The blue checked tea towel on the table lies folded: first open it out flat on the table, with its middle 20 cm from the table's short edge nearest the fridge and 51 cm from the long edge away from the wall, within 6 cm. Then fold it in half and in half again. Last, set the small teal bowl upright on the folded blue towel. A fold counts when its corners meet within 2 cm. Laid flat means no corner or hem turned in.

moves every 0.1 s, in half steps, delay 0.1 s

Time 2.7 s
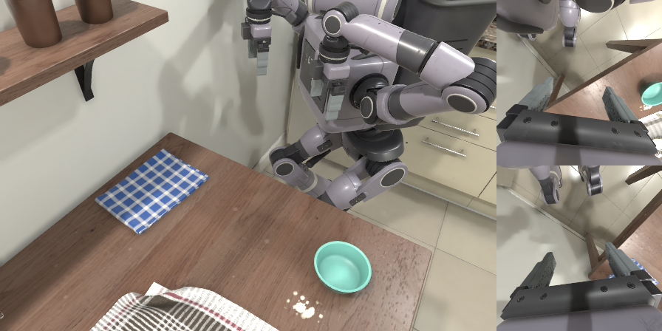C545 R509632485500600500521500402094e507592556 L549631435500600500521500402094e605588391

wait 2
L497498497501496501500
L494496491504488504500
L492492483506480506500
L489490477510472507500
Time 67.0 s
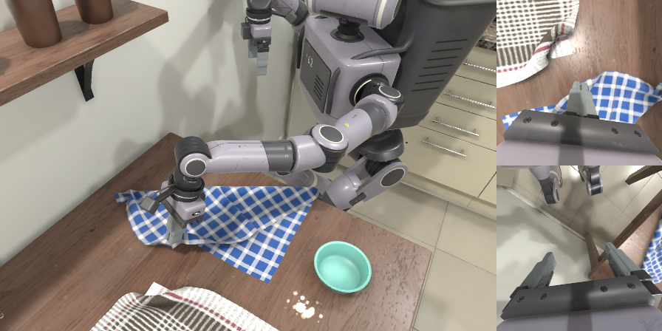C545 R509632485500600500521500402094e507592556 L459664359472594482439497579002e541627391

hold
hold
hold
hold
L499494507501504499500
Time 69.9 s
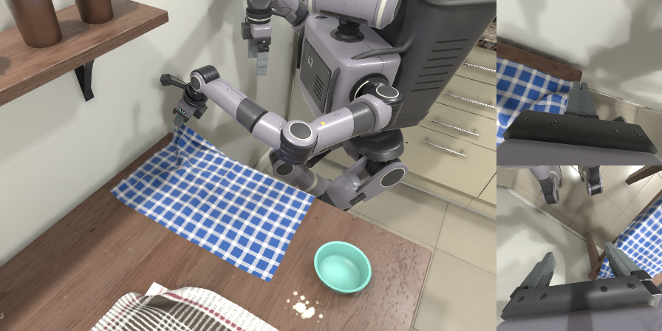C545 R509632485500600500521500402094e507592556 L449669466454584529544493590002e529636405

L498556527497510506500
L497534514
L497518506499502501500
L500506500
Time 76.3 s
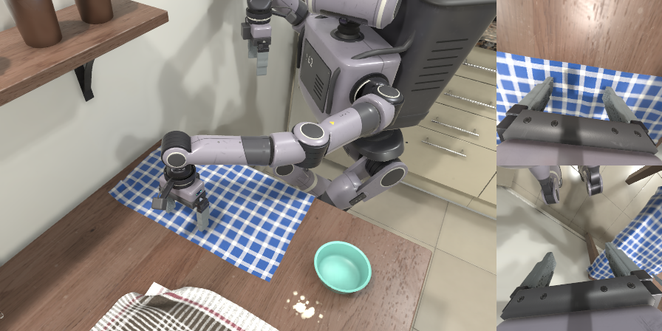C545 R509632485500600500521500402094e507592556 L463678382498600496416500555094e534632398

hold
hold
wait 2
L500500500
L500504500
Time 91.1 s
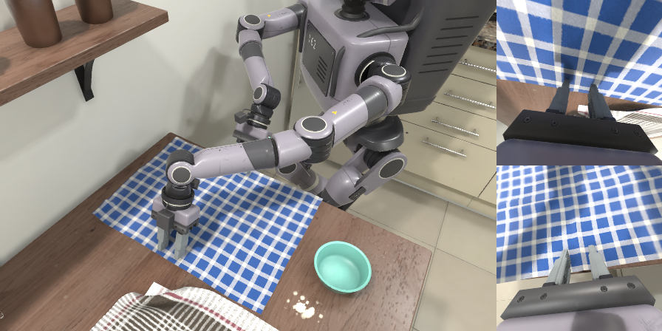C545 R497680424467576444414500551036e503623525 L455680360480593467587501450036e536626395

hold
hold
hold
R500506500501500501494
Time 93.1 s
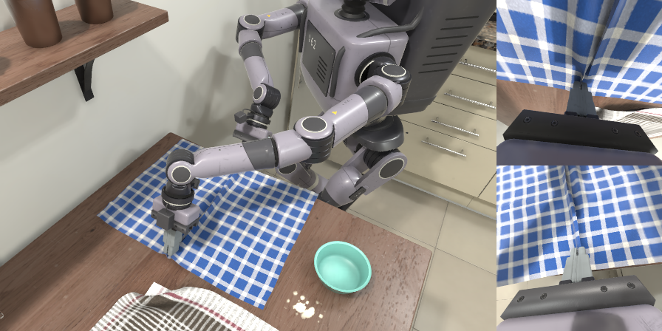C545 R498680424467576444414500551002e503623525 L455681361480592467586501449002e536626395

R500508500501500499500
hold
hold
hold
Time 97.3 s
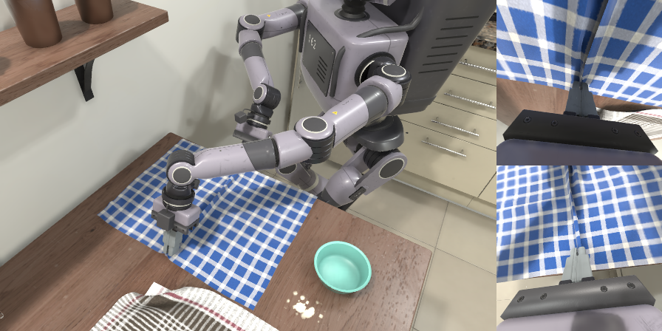C545 R498680424467576444414500551002e503623525 L455681361480593468586501450004e536626395

L501512499501500499500
hold
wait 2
L500512500501500499504
hold
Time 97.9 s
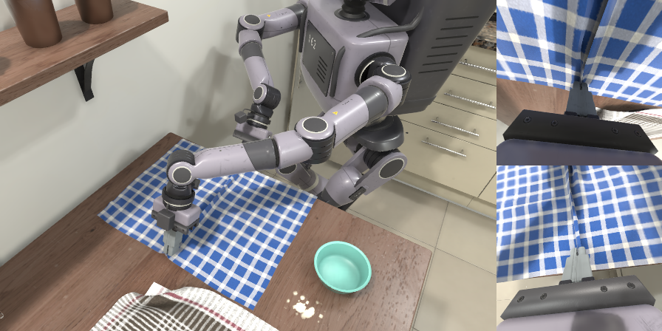C545 R498680424467576444414500551002e503623525 L455681361480593468586502450002e536626395

hold
hold
hold
R500498500 L501502499
R500484500 L501488499500500500500
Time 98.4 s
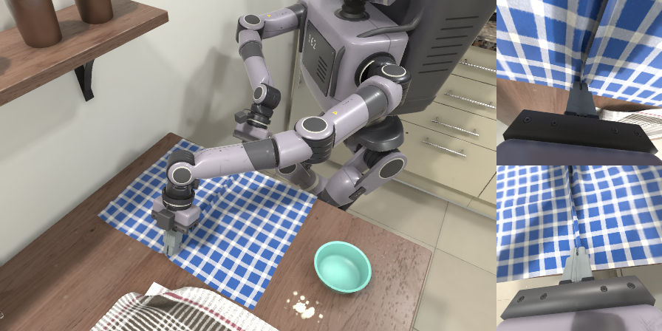C545 R498680424467576444414500551002e503623525 L455681361480593468586502450003e536626395

R499454499504500499500 L501454499
R499426501506500497500 L501422499501500501500
R499412504506498497500 L503410500503500503500
R494410506506496497500 L506410500504496504500
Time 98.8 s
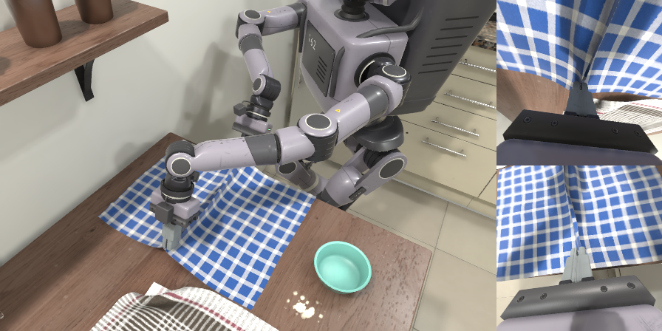C545 R497671424468578446414500551002e503618525 L456672360480593469586502450003e537622394

R494412508506492497500 L510410502507492507500
R491410514506490497500 L516410502508490509500
R490412518506488497500 L520412503508488509500
R490416518506484497500 L525416506508486509500
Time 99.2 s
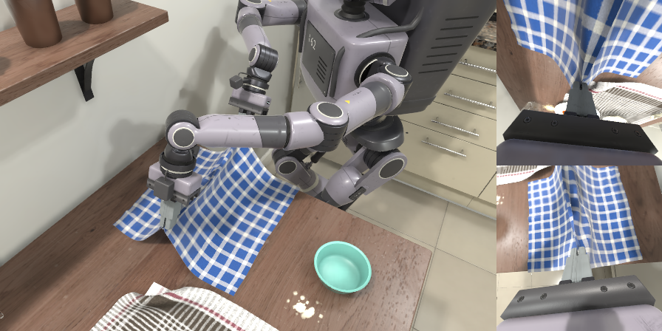C545 R496652426472581448411500546002e503609527 L458652360476593472588508454003e540613392

R488430528507478496500 L542430512510480510500
R484442538510472496500 L559442517511472511500
R484448544511466497500 L568448523513468510500
R484450547511464497500 L572452525511466509500
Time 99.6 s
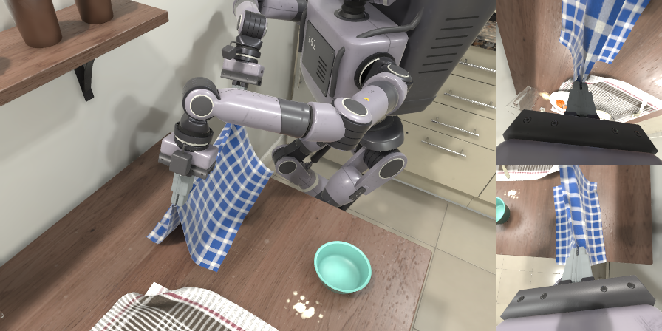C545 R493636433483584449405500532002e502603532 L467636363473593475593518469002e550607385

R485456545511466497500 L573456526511466509500
R485462542510464499500 L575462530513466510500
R487476535511464500500 L576478537511468509500
R488488531511464500500 L577490542508468506500
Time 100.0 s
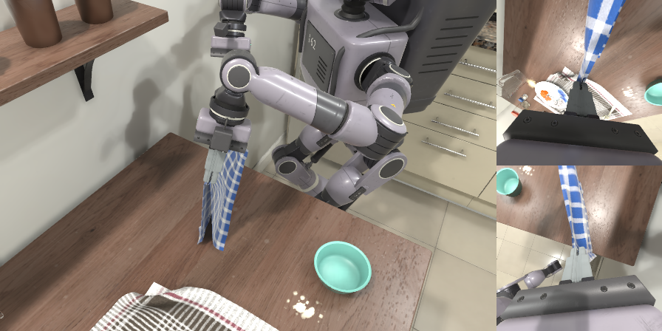C545 R490626442497588453400500505002e501600536 L483626369472593476596527495002e563607378

R493494527511464503500 L577498545508466506500
R490496527511464503500 L580500547508466506500
R490496527511466503500 L580502547508468506500
R488498528510466502500 L579502549508468506500
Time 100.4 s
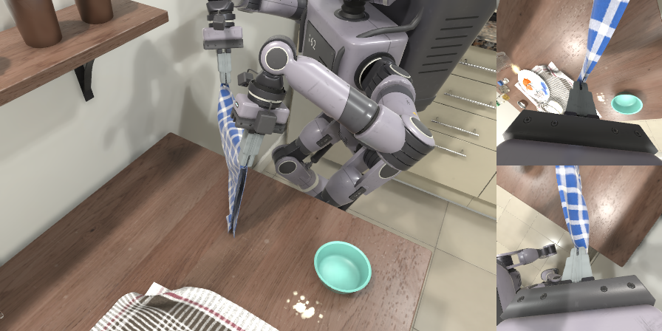C545 R487624449508592462402499478002e502599535 L501624378473593475593532520002e575609373

R490498527508464503500 L577502553510466504500
R488500525508464506500 L574502556510466504500e535500496
R488504523507466507500 L566506561508468503500e525488500
R487508521504468507500 L559510571507468499500e517474503
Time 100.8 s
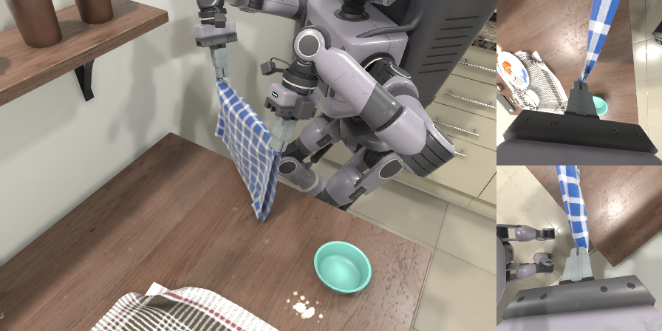C545 R485623455514595471411499454002e503599532 L518625389475593475583534543002e584611371

R486510520503466509500 L556512577509468497500e508470506
R486510520503466509500 L553512577510468499500e501472507
R487510518503466509500 L553512577510468499500e493474507
R487510518503470509500 L550510574507470499500e487474507
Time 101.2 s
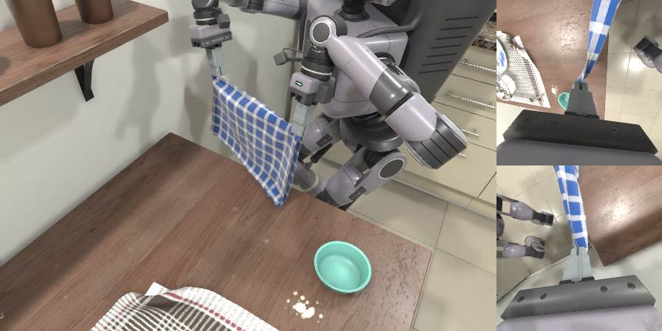C545 R482625459515596477426496433002e503599532 L530627404481595475571531564002e587606372

R490506513500478506500 L535508553504478499500e487478507
R494504506500488503500 L520506531504488499500
L508504514504494499500
hold
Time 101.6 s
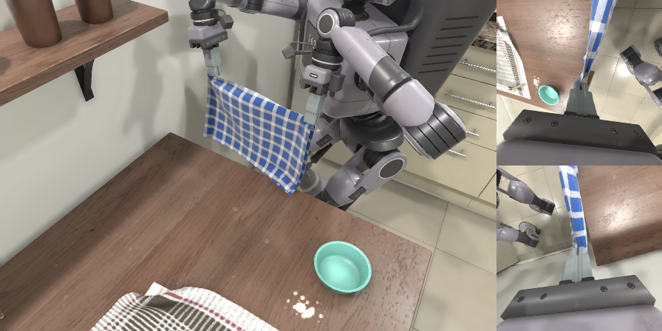C545 R480627462515597480439493421002e503599533 L538629416486596476559528575002e585601374

hold
hold
hold
R500500500500498500500
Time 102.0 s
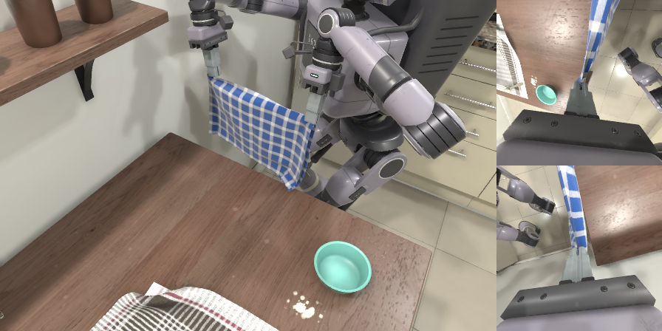C545 R480627462515597480439493421002e503599533 L539629416486596476559527576002e585601374

hold
hold
hold
hold
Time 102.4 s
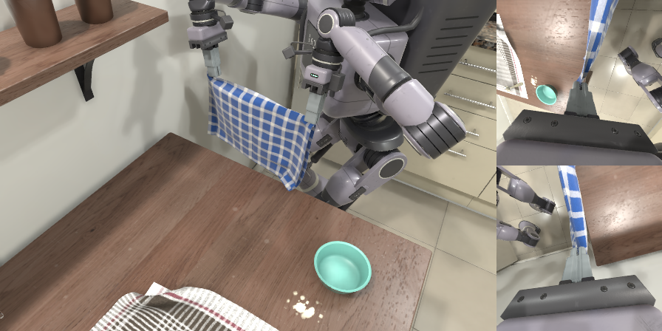C545 R480627462515597480439493421002e503599533 L539629416486596476559527576002e585601374

hold
hold
hold
hold
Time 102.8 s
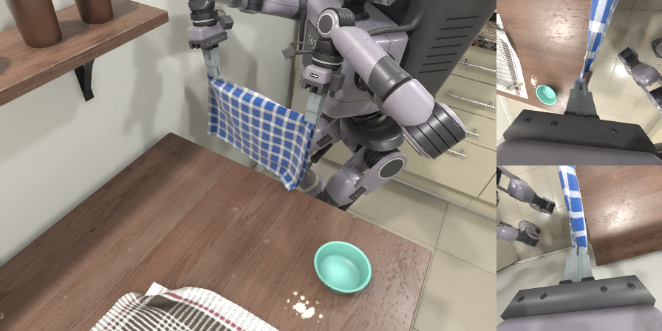C545 R480627462515597480439493421002e503599533 L539629416486596476559527576002e585601374

hold
R499496504500500503500 L500494506503498497500
R496492507500498503500 L500486511509498494500
R490486513499494504500 L498476524517494489500
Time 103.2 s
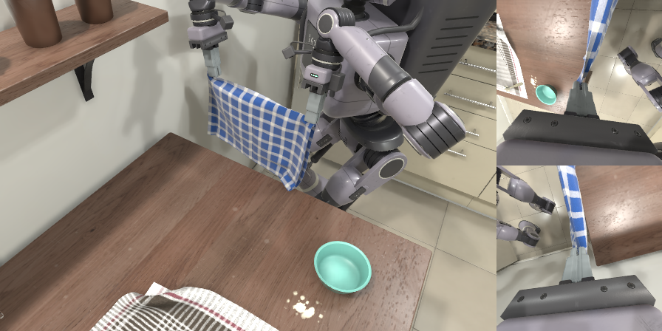C545 R480626462514597480439493421002e503599533 L539629417487597477559526577002e584601374

R487488515500492506500 L498474533523492483500
R486516514503494503500 L496506527517494486500
R487550510506496500500 L493548515511496492500
R489574506509498497500 L490576507
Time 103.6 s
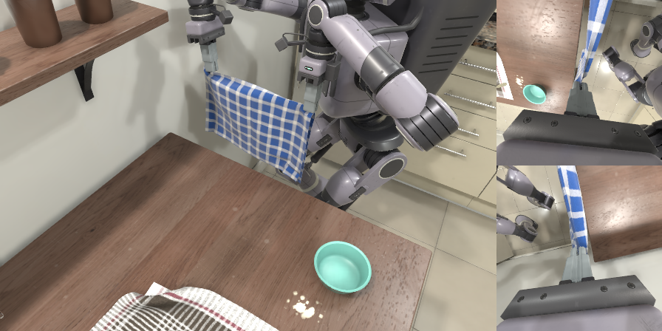C545 R477626465512597481443491418002e502599535 L538626422497599489557510582002e581598375

R489582506509500497500 L487586504504500499500
R487584504509500497500 L487588501503502497500
R484584501506502497500 L483586497503502497500e500526494
R479582496 L476584490501502496500e496522496
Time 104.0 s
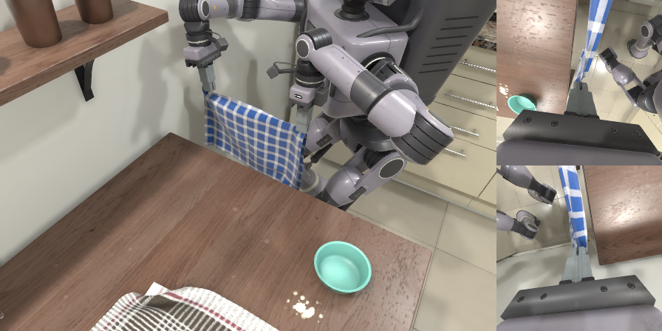C545 R475643466514598487444498417002e499608535 L536644423500600493557505582002e580606373

R475578494499504501500 L470580484503504494500e490520498
R470574490496506504500 L463574477501504493500e486520497
R469566486493506507500 L459564470500506494500
R465546478490508513500 L449548460499510496500
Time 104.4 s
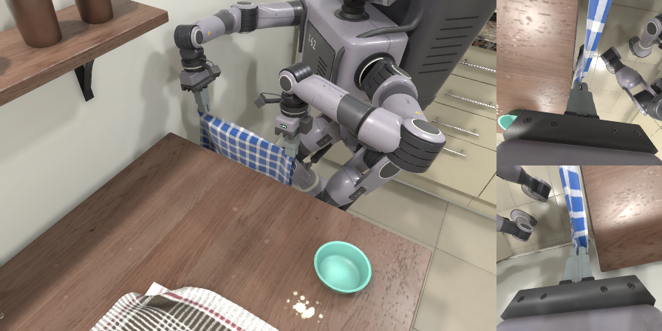C545 R470660464514598486441497419002e498616534 L529661420505600495559501581002e578610373

R462528473486512517500 L441532449499512496500
R459518470483514517500 L435522443497514497500
R458518471483514517500 L434520441497514497500
R459518470484514518500 L434520441497514497500
